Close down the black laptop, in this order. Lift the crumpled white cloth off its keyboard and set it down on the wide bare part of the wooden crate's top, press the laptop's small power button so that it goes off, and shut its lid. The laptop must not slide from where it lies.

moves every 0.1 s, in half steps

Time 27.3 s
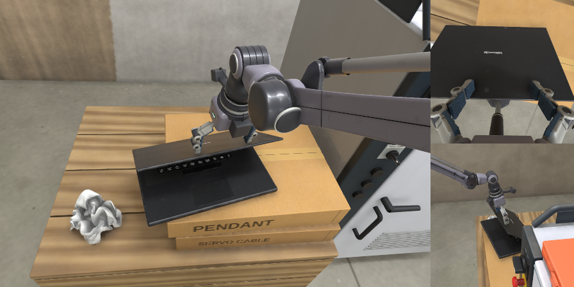C547 R513611352499597526593492535106

R510542472
R508544473
R507542477
R505540481
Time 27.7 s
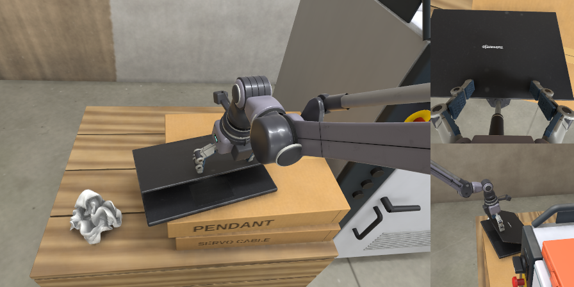C547 R515620346499597526593492535106

R506538485
R506534487
R505530491
R503528493
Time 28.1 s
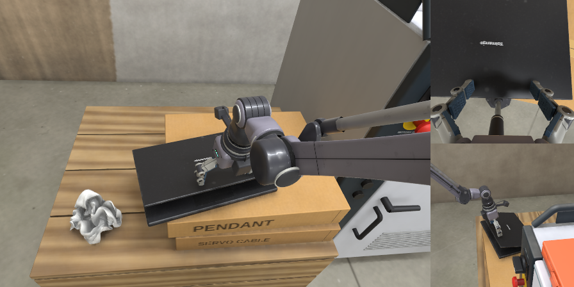C547 R516627344499597526593492535106

R503524493
R503520495
R502512498
hold
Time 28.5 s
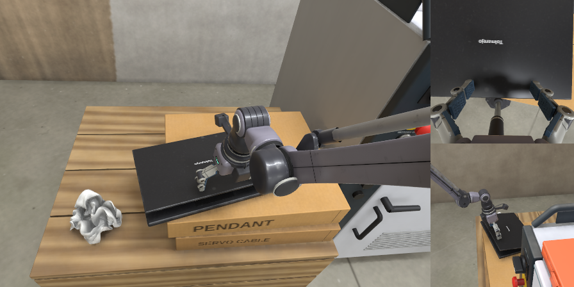C547 R517631343499597526593492535106

hold
hold
R500504500
R500510498
R500516498
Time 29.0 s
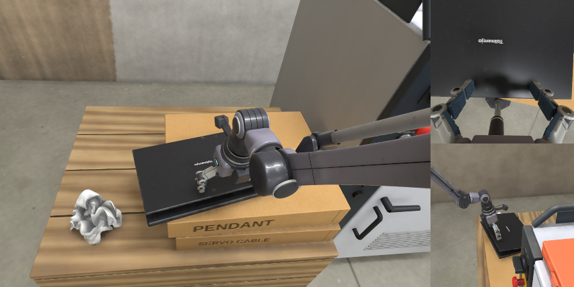C547 R517632343499597526593492535106

R500518498
R500520498
R500520498
R500518498
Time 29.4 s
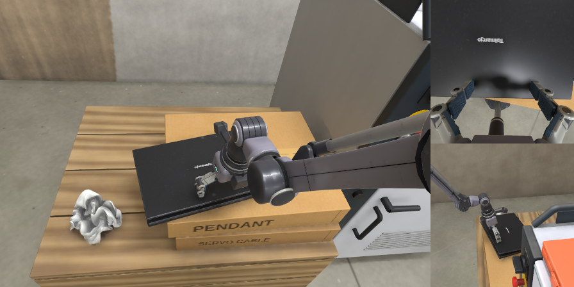C547 R517636343499597526593492535106

R502516498
R502512500
R500510500
R500510500
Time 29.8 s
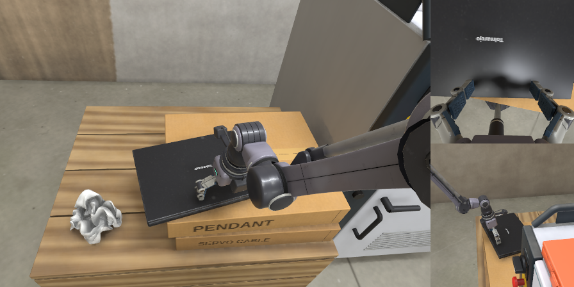C547 R517639342499597526593492535106

R500508498
hold
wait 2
R500502500
hold
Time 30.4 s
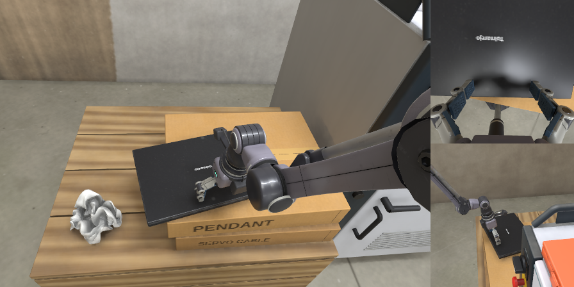C547 R517640342499597526593492535106

R500504500
R500504500
hold
hold
R500492498
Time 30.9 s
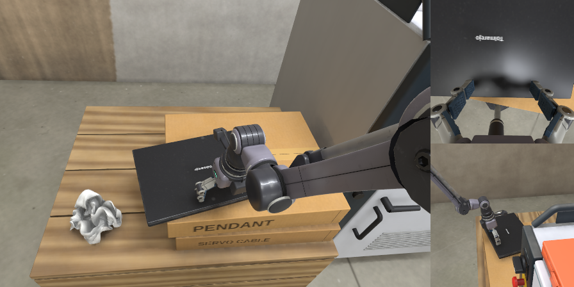C547 R517640342499597526593492535106

R502478498
R501454496
R501434494
R503420490
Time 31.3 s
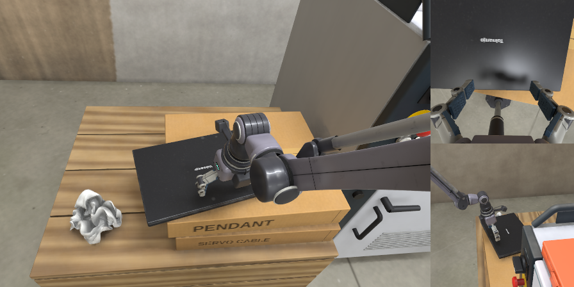C547 R517633341499597526593492535106

R506414485
R507412481
R509416478
R512418474
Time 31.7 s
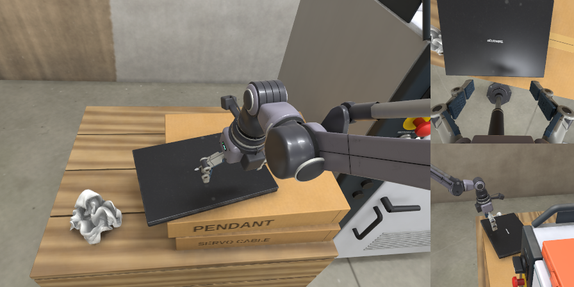C547 R518613337499597525593492535106

R516420469
R515426465
R513436466
R510454472
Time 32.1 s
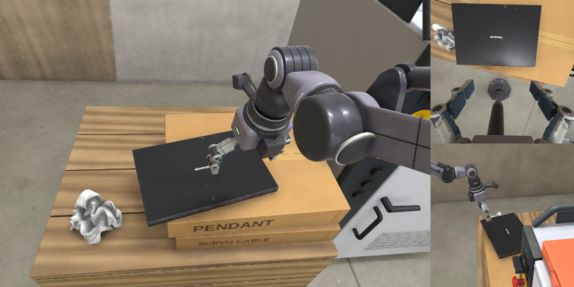C547 R521597330499597526593492535106

R506472483
hold
R500496498
hold
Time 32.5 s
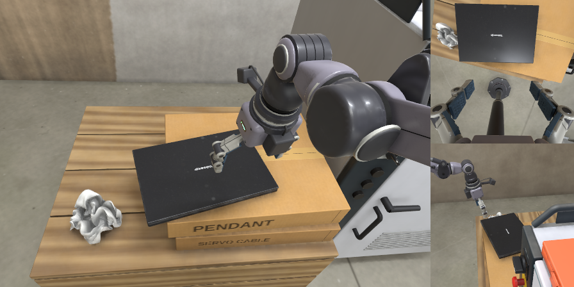C547 R522593328499597526593492535106

hold
hold
hold
hold
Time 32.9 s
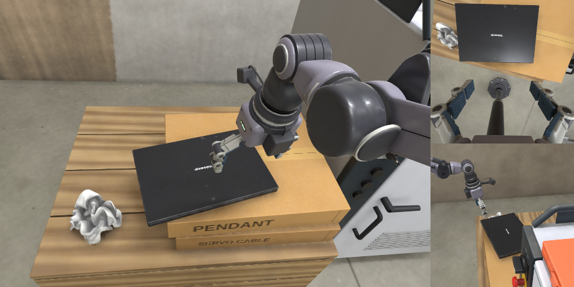C547 R522593328499597526593492535106

hold
hold
hold
hold
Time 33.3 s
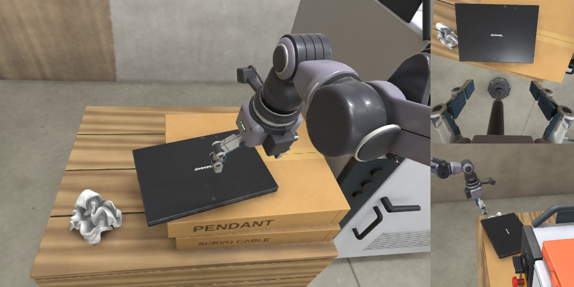C547 R522593328499597526593492535106

done
